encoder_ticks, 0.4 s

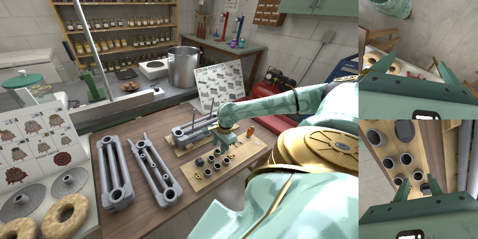R joints 91 99 -115 117 95 -73 151, 290 -489 51, 0 0 -100, 94 -33 0, 46. L joints -15 82 48 134 161 -147 101, 298 399 289, -1 -1 -100, -1 100 -1, 110. Torso joints 305. Base. Head -46 40. Camera 138 -61 578, 53 -55 -65, -72 -69 0
3085,3178,745,3383,3134,1221,3769,46,1872,2980,2593,3573,3881,379,3199,110,305,0,0,2048,1524,2507

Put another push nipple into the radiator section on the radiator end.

3078,3166,735,3372,3123,1245,3766,46,1873,2980,2592,3573,3880,380,3198,110,305,0,0,2048,1524,2507
